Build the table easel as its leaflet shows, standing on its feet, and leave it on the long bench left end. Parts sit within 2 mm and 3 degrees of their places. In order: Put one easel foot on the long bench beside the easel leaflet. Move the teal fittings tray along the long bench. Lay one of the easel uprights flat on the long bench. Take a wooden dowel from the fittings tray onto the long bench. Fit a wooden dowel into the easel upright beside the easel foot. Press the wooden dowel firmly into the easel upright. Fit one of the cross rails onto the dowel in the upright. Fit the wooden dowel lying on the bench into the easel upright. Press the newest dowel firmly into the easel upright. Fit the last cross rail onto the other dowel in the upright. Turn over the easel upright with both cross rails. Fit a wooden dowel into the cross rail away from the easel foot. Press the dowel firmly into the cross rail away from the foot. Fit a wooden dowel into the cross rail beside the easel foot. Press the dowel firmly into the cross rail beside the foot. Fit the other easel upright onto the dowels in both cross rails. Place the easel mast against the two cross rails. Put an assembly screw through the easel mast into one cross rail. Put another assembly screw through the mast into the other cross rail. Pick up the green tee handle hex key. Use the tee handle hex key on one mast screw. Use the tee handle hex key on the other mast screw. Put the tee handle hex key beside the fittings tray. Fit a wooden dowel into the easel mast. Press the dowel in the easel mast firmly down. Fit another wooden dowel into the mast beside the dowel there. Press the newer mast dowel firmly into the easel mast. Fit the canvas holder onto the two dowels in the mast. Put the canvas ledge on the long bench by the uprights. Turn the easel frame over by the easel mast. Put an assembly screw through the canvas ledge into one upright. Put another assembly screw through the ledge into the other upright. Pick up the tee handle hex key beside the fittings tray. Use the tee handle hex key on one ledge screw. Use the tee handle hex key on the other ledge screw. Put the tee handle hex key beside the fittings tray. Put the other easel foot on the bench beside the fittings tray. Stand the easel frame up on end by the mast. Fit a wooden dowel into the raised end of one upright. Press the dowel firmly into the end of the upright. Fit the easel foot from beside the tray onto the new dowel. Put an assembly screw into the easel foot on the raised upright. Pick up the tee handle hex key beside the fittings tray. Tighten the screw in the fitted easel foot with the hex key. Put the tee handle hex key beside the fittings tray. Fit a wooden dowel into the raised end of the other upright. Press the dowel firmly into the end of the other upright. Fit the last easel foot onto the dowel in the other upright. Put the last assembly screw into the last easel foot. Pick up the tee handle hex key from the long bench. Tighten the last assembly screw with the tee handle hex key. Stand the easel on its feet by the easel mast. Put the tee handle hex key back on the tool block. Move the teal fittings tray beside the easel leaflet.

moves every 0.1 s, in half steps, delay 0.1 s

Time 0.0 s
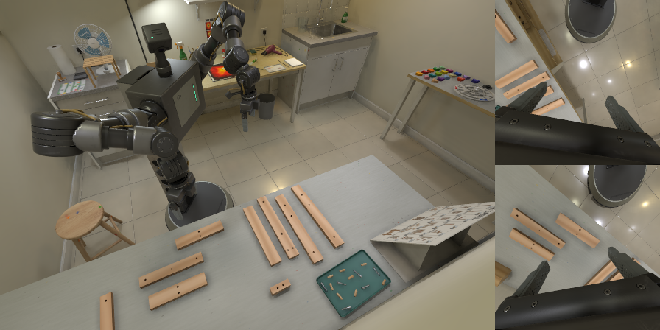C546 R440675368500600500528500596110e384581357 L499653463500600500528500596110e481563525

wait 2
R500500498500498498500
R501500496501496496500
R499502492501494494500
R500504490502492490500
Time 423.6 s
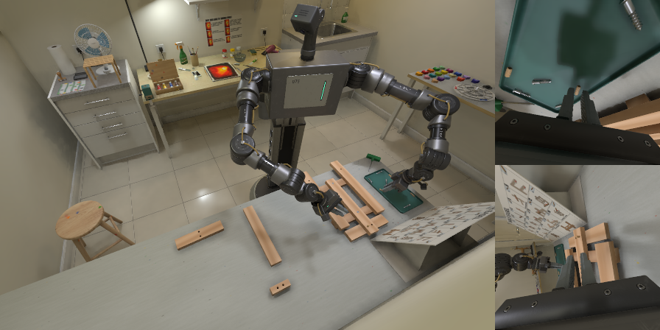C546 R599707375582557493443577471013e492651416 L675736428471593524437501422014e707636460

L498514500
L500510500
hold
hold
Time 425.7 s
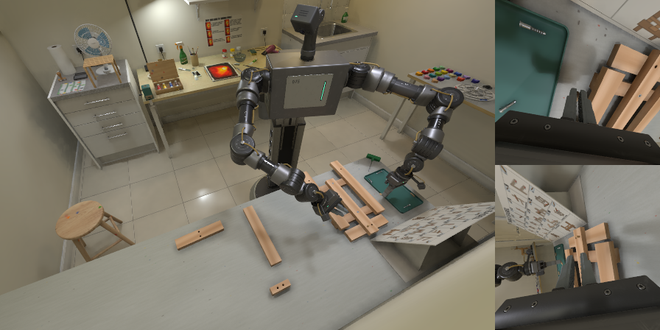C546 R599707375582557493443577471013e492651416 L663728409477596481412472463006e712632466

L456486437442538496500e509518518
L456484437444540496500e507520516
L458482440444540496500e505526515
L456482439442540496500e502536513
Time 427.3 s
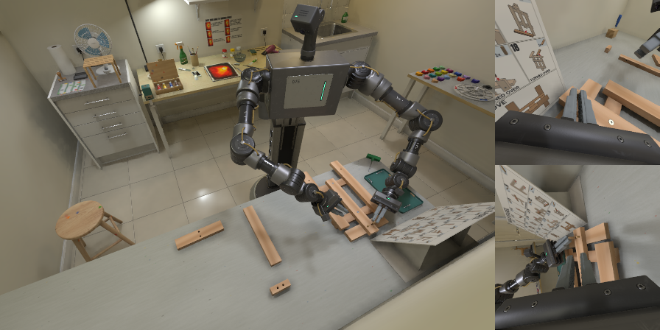C546 R599707375582557493443577471013e492651416 L637725374440537429423500564006e703657464

L500502502
hold
hold
L502500502498500500500
L501502504496500499500
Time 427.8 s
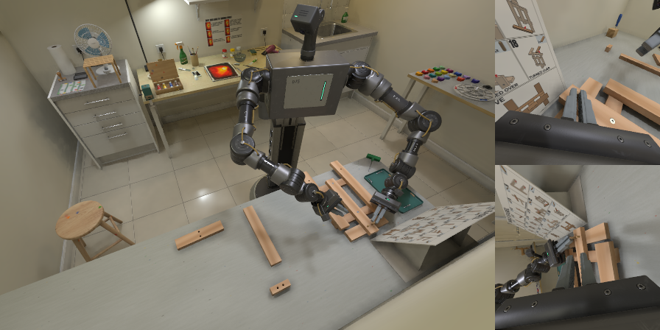C546 R599707375582557493443577471013e492651416 L637726374441537429423500564006e703657464

L501504504496500499500
L500506500
L500510500
L500514502
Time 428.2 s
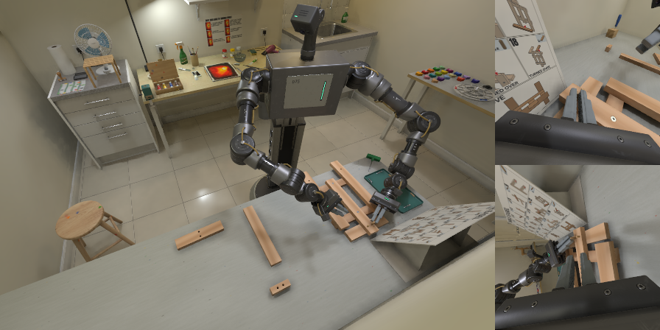C546 R599707375582557493443577471013e492651416 L637727375440536428423502564006e703659464

L500514502
L502516500
hold
L500512500
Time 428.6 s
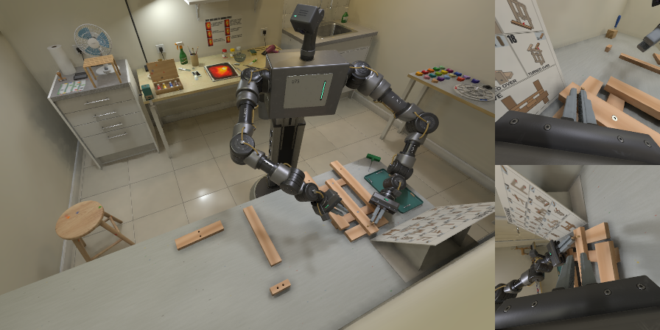C546 R599707376582557493443577471013e492651416 L637728375440535428423502564006e702660464

L500506502
L500502502
hold
hold
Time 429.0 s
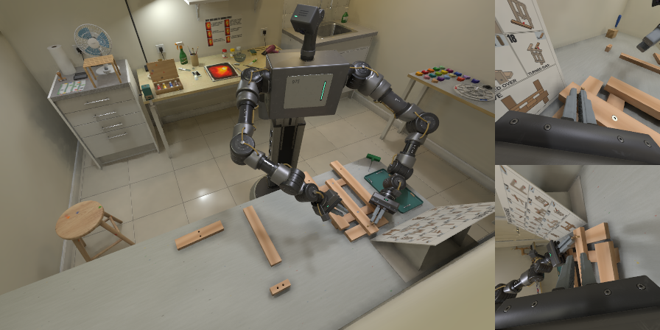C546 R599707375582557493443577471013e492651416 L637728375441535428423502564006e702660464

hold
L500502502500500500514
L500502502500500500508
hold
hold
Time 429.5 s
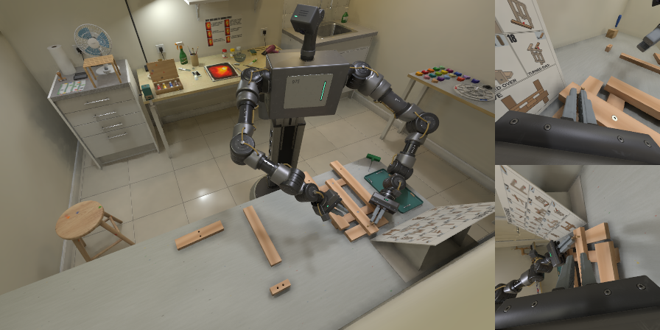C546 R599707375582557493443577471013e492651416 L637728375441536428423502564019e702660464

L500494498
L500486498
L501478496
L499474494500500502500
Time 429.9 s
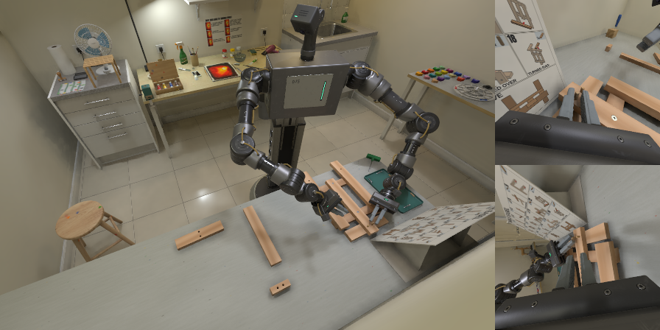C546 R599707375582557493443577471013e492651416 L637727375441536428423502564014e703659464

L500482490497500504500
L501496484493502505500
L503510484493502505500
L502520490
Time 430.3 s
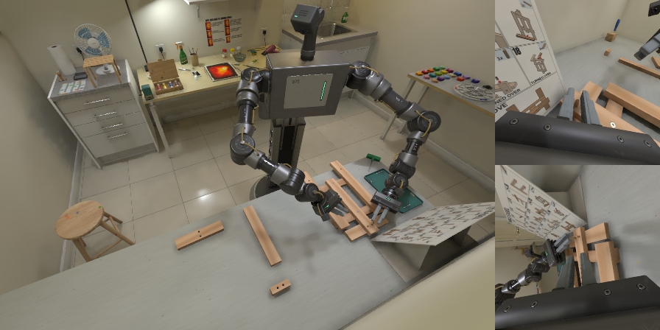C546 R599707375582557493443577471013e492651416 L637724372439532427424502565014e702660464

L501522496
L500530500
L502536500e485514491
L502538500
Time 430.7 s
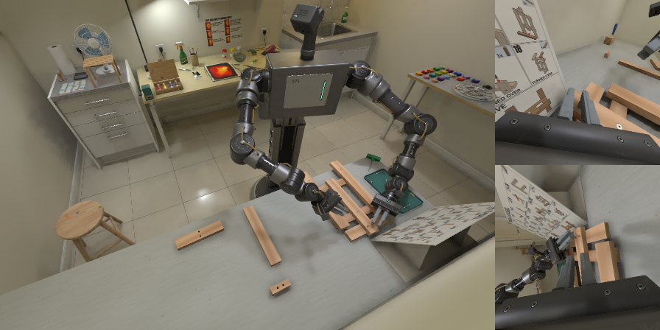C546 R599706376582557493443577471013e492651416 L637726371439529427424502565014e700662463

L502534500
hold
L502520500
L502502502
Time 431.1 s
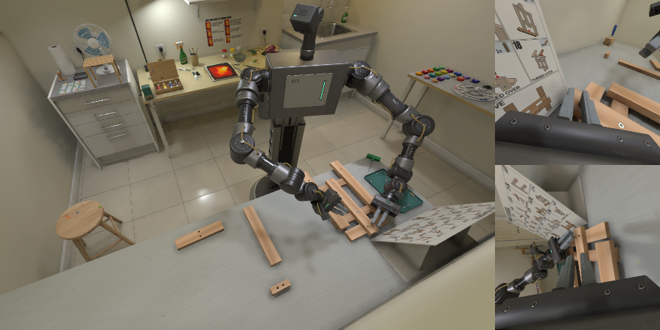C546 R598706376582557493444577470013e492651416 L637727371438528426424502565014e699663463

L500488502
L500478502
L500474502
hold
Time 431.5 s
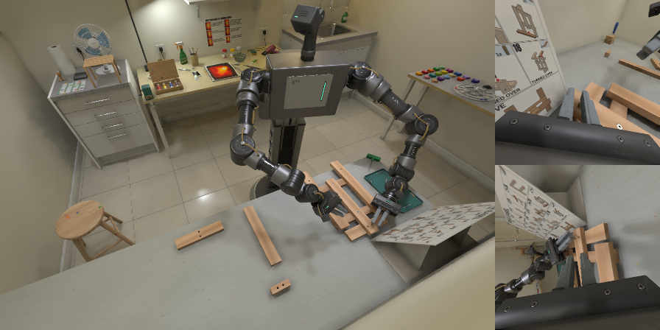C546 R599707375582557493443577471013e492651416 L637724371439531427424501565014e702659463

L500496502
hold
hold
L500476498
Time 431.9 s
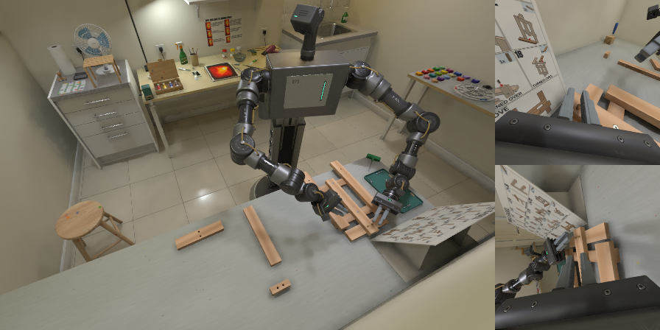C546 R599707375582557493443577471013e492651416 L637723372439531427424502565014e702659463

L500456498
L500460498
hold
L500498500
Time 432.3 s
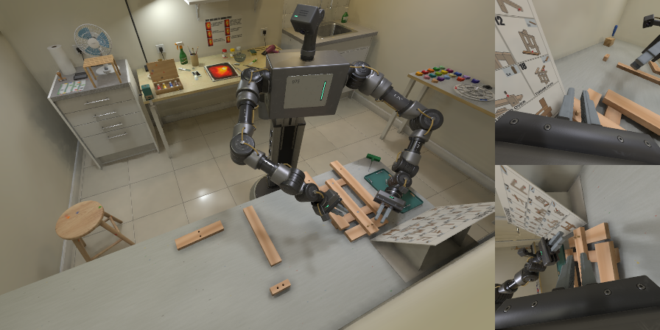C546 R599707376582557493443577471013e492651416 L637717371439531427424502564014e704655464

hold
hold
hold
hold
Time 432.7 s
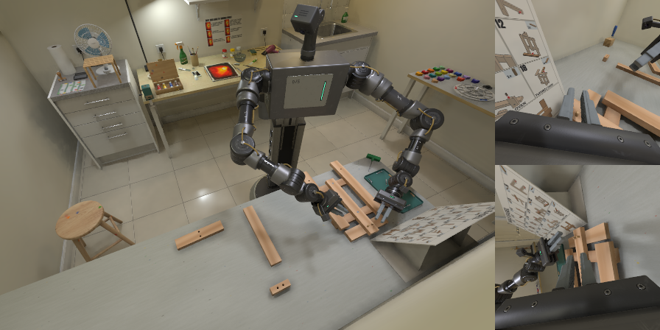C546 R599707375582557493443577471013e492651416 L637717371439531427424502565014e704655464

B500500495
B500500487
B500500476
R496500499 L496500499 B500500466
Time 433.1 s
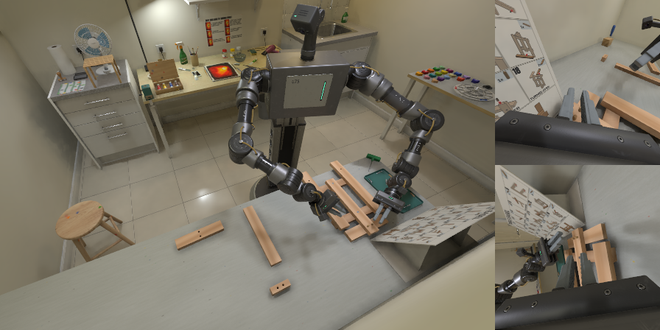C546 R595707375581557491443577472013e490651417 L634717369437531429425502567014e703655461

B500500457
R496500499 L496500499 B500500449
B500500442
R498500502 L498498500 B500500436
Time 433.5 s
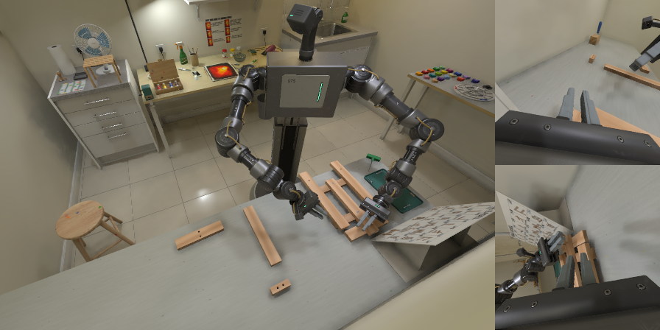C546 R573707372579557480439577480013e476651428 L610717362428531438435502576014e693655445

B500500430
R496498501 L496498501 B500500426
B500500422
L498500502 B500500421
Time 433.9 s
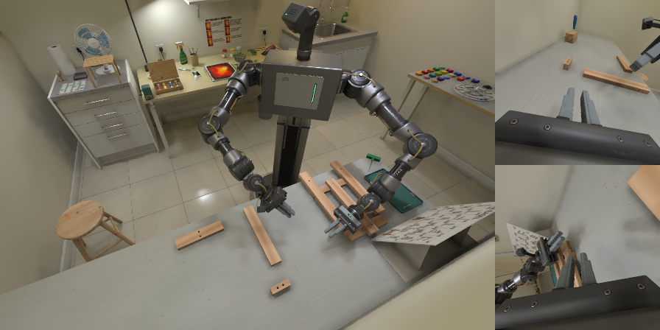C546 R538707374573557463437577494013e457651449 L573717356416531455453502588014e673655420

B500500419
B500500420
B500500422
B500500425
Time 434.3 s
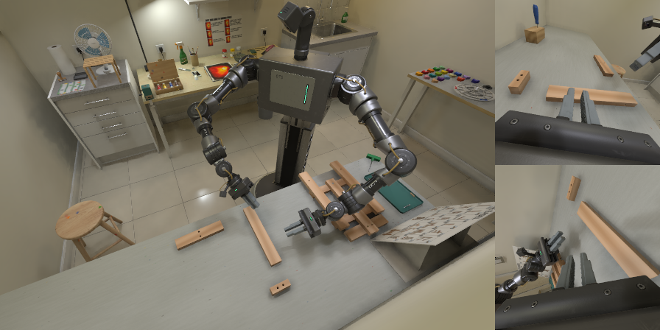C546 R497707388560557445437577511013e438651485 L525717361407531480479502598014e635655393

B500500429
R502500500 B500500436
B500500441
B500500447
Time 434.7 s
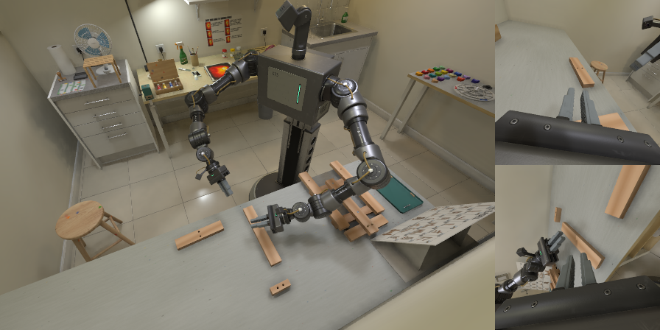C546 R473707403550557435440577522013e432651506 L496717371405531496497502600014e613655384

L502500498 B500500456
B501500465
R502500498 L504500499 B501500475
R503500496 B500500484
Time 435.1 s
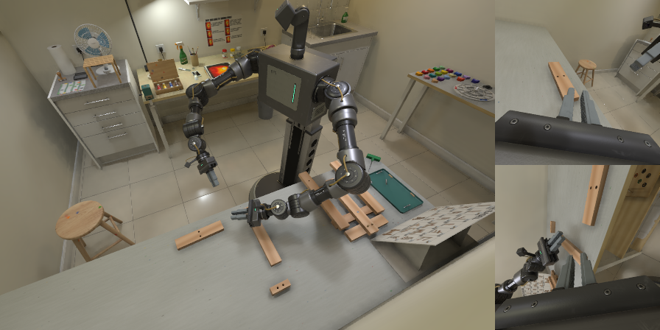C546 R458707415541557429444577530013e430651525 L476717381405531509510502600014e592655379

R505500497 L505500497
L504498499
hold
hold
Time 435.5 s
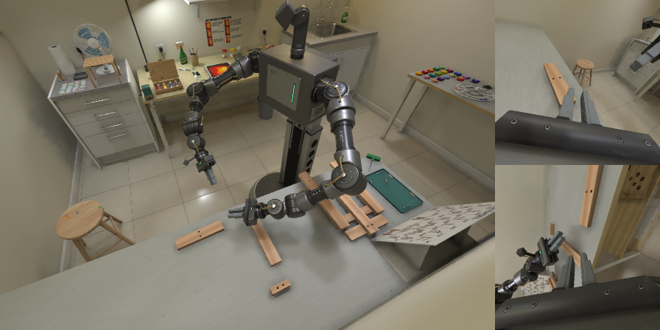C546 R456707417539557428444577531013e431651528 L474717382405531510511502599014e588655378

hold
L510500488500498498532
L523502472501494494500
L547506443502488488500
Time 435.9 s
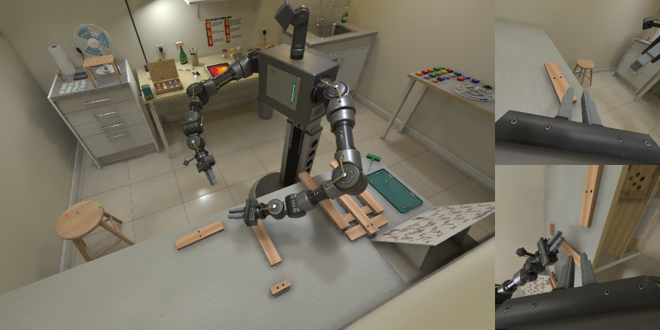C546 R456707417540557428444577531013e431651528 L475717381406532509510501599024e589655378

L563508420503482482500
L576508404504480478500
L581504401504478478500
L583504399504478478500
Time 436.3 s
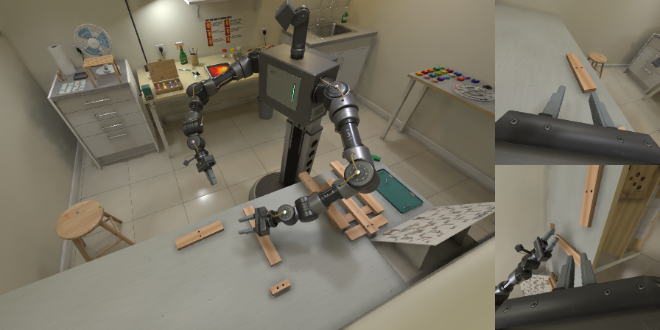C546 R456707417540557428444577531013e431651528 L488719365410543499498498600046e598649376

L583506397502478476500e540460495
L583508399502478476500e529462495
L581508399504478476500
L583510399504478476500
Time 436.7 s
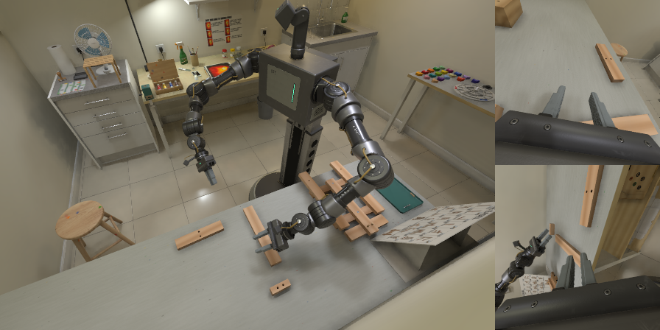C546 R456707417539557428444577531013e431651528 L507720343420558486481498598046e607641375

L586508395504478476500
L585508401504478478500
L573508407504478480500
L553518420501482482500
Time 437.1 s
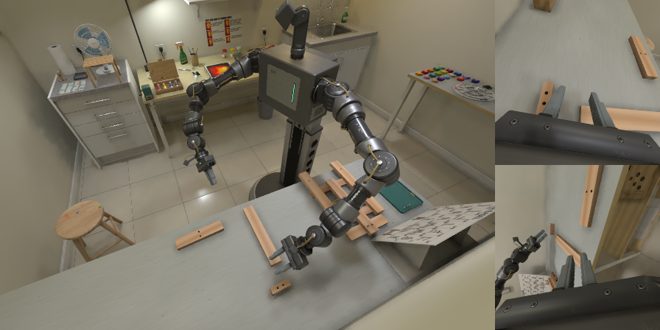C546 R456707417539557428444577531013e431651528 L522722325430568478468498595046e609638375

L528528434500486486500
L502534454500492490500
L489532472
L488520488
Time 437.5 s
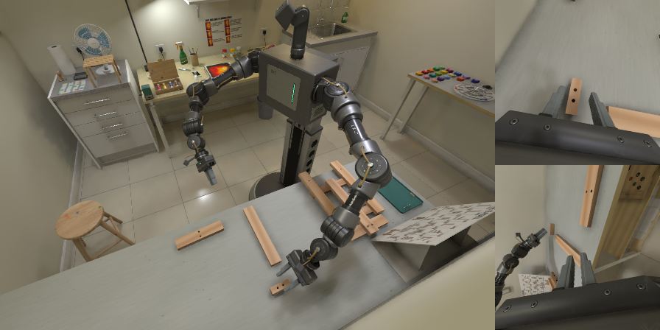C546 R456707417539557428444577531013e431651528 L526728312439574473461500592046e601641375

L494506497
hold
hold
L500500500
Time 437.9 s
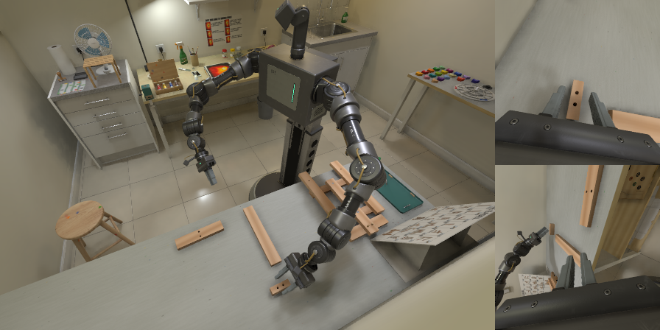C546 R456707417539557428444577531013e431651528 L525729312439574473460501592046e599642375

L496506497
L491516496502498500500
L483524495
L479528494
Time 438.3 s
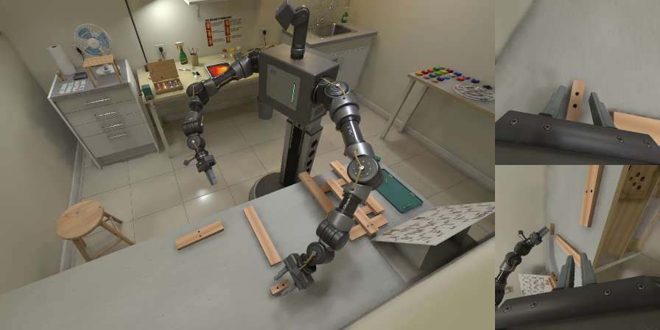C546 R456707417539557428444577531013e431651528 L524731311439574473460500591046e596645375

L481528495
L487520496
L494510497
hold
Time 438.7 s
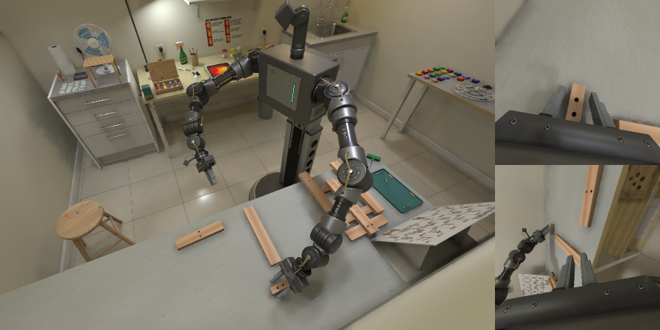C546 R456707417539557428444577531013e431651528 L521736310439574473460500592046e591649376

hold
hold
R500500500500500500532 L500500500500500500460
L500500500500500500460
L500500500500500500460
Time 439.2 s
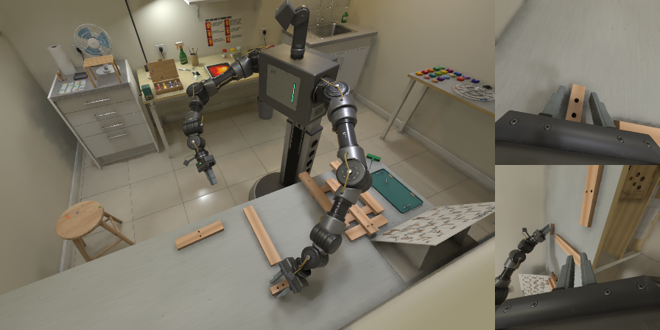C546 R456707417539557428444577531013e431651528 L521736310439574473460500591040e590649376

L500500500500500500467
hold
hold
R501492506496500499500 L500492502
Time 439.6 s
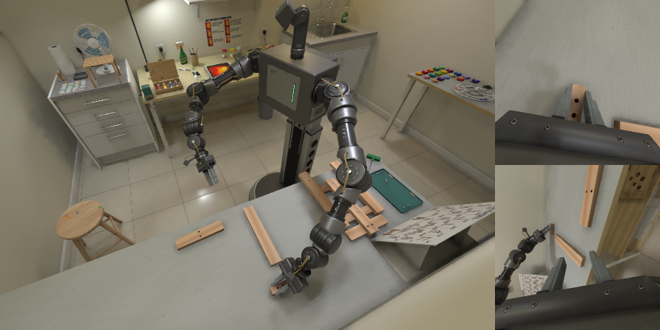C546 R456707417539557428444577531045e431651528 L521736310439574473460500591023e590649376

R503480519490502498500 L500476502
R505458541481504495500 L494458513502500502500
R509434565467504490500 L483442536507502505500
R510416583457504488500 L470434568516506511500
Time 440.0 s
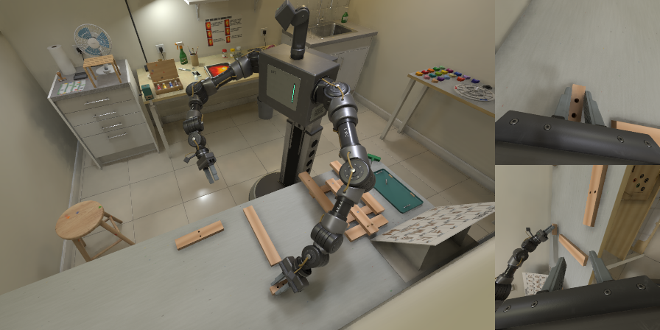C546 R457701422539550423446581525045e426654541 L520731311438574474460498591023e595644375

R508406591453506488500 L458434596523510516500e544452494
R506402594451506487500 L451440613527512519500e541464497
R505402596450506487500 L449442617529512519500
R505400596450506487500 L445440616529512521500
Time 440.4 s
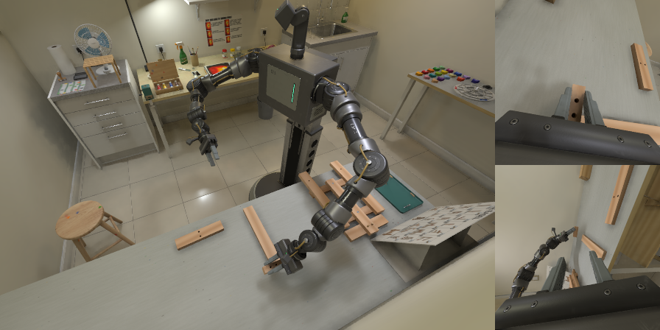C546 R458683440539520410454589500045e425661568 L512718330429570488466481592023e603636374

R507402595451506487500 L445438614529512521500
R508412583455504488500 L445438616531514522500
R506436566465504490500 L447438616531512522500
R502460543479502494500 L446438618529512521500
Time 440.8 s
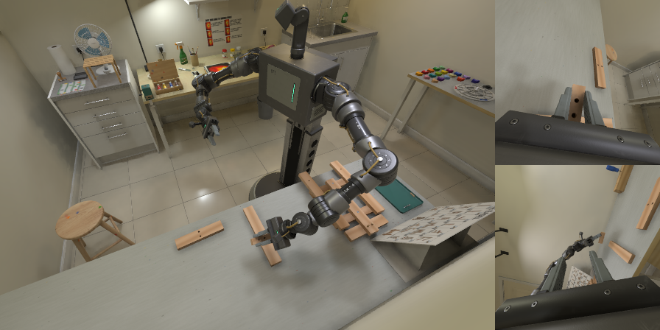C546 R460665457535489407460588475045e428665586 L501706353420559507478459588023e607635375

R500482520 L447436616529512521500e500500500
L446436618529512521500e492502499
R500500502498500498500e498498500 L446436618529512521500
L448438619529512521500
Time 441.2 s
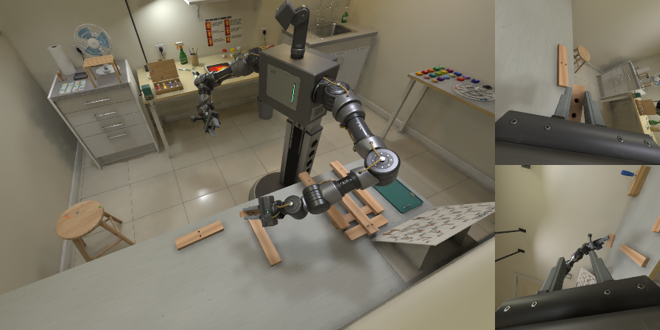C546 R460662461535483408462587470045e429666588 L490694376414545523491441580023e606636374

L450442619529512521500
L453442618529512521500
L453438616529512521500
L453434614529512521500
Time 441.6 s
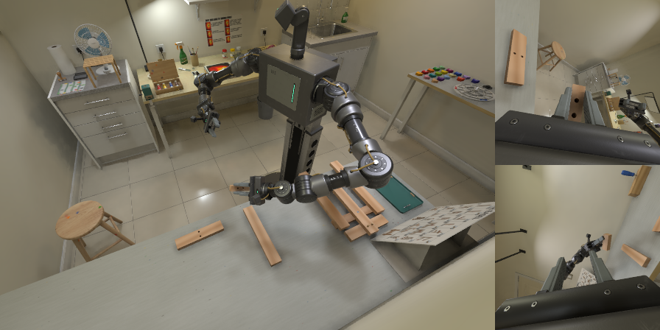C546 R460662461534482408462587469045e429665588 L481683397411529536505428569023e603640375

L451432613529512521500e447524503
L451434613529512519500
L451434615529512519500
L453436614527510521500
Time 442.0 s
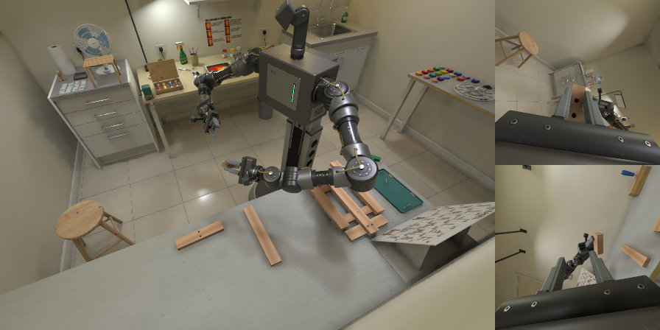C546 R460662461534482408462587469045e429665588 L471670419412508547520417552023e592645375

L456436610527510521500
L463446591523508516500
L474462564516506513500
L485478536509504508500
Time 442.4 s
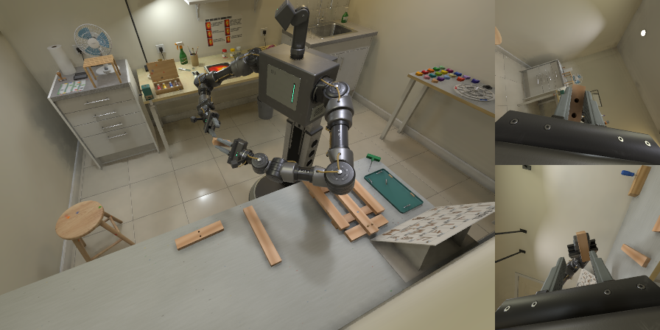C546 R460662461534482408463588469045e429665588 L462657442416486553535413534023e576655380

L495492515
hold
L500500500502500500500
hold
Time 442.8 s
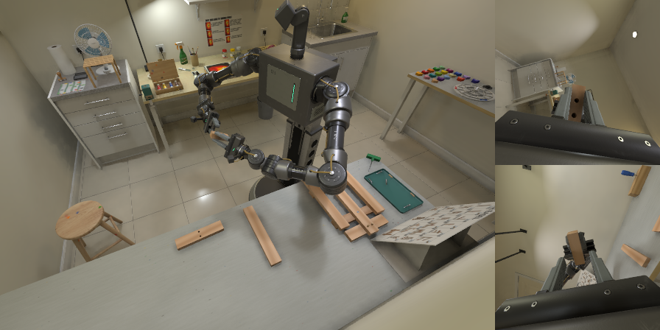C546 R460662461534482408462587469045e429665588 L460656445417483553538413531023e574656381

L500500500500500500500
hold
hold
B500500501
B500500505
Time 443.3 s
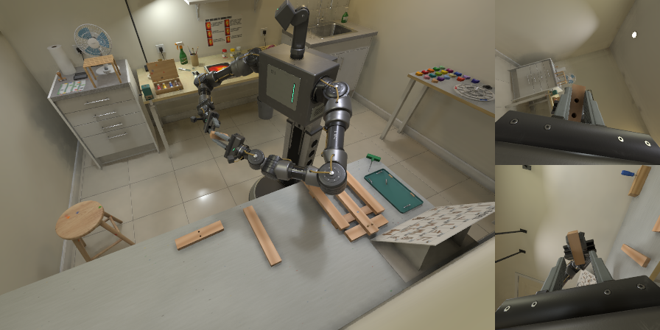C546 R460662461534482408462587469045e429665588 L460656445417483553538413531023e574657381

B500500512
B500500520
R503500496 B500500527
B500500532
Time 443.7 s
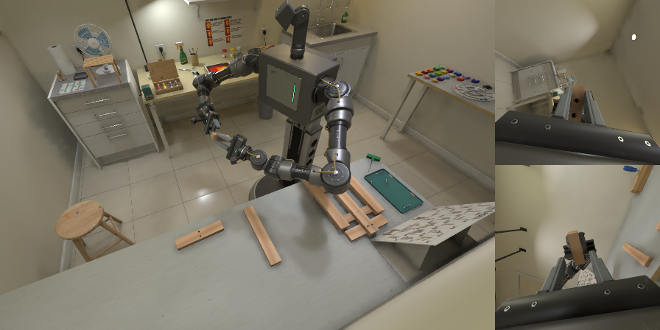C546 R462662458537482409464587468045e427665584 L463656442415483550537413532023e579657381

B500500538
B500500544
L502498500 B500500550
B500500554
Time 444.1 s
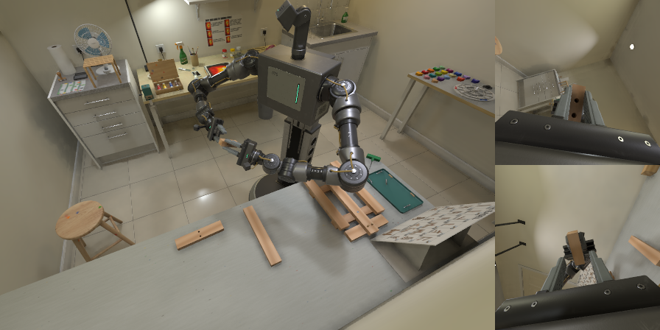C546 R471662446548482414467587464045e422665567 L474656430410483540533413536023e596656383

L502500498 B500500559
L502500498 B500500564
B500500569
R502498498 B500500572
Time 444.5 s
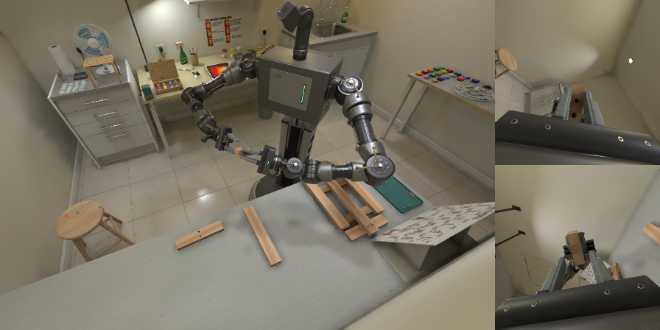C546 R490662428564482425475587458045e417665533 L496656413404483521525413542023e629656394

B500500575
B500500577
B500500581
B500500582
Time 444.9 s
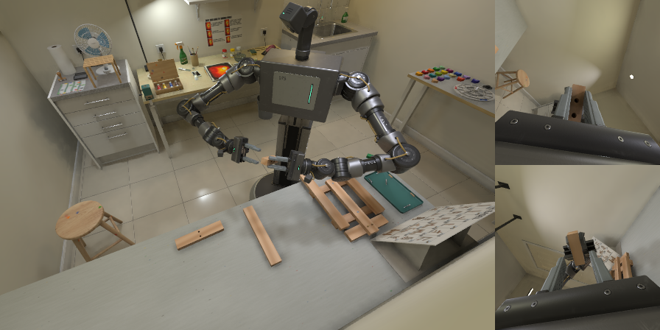C546 R516662413580482442486587454045e420665497 L525656400402483499515413547023e659656413

B500500584
B500500585
B500500584
B500500584
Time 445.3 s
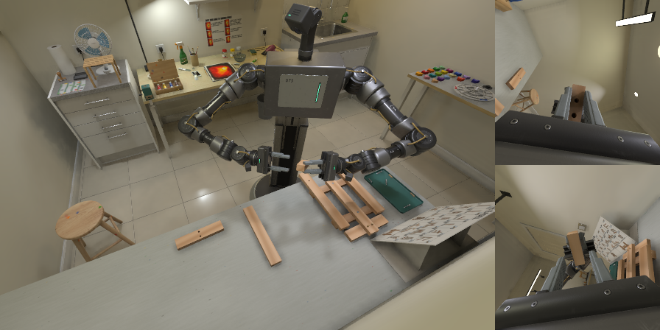C546 R543662405591482461496587452045e429665470 L555656394404483477504413549023e680656433

R500500502 B500500583
B500500581
B500500579
B500500577
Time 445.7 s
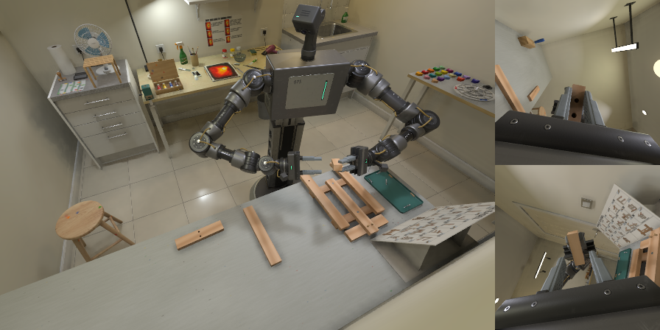C546 R579662404598482488510587453045e454666431 L593656397415483451490413548023e704656473

B500500575
B500500572
B500500566
B500500563
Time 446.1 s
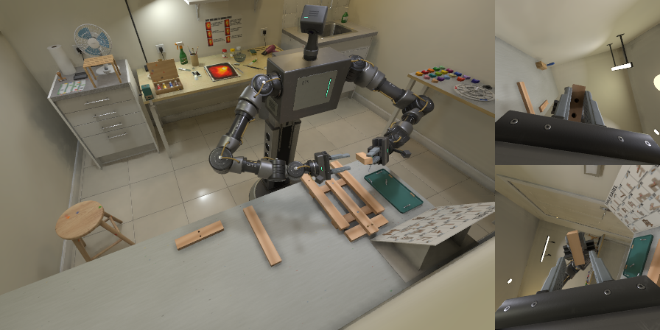C546 R607662410598482511520587456045e479666408 L622656406428483433480413544023e713656505

B500500558
R498500500 B500500553
R498500500 B500500548
B500500543
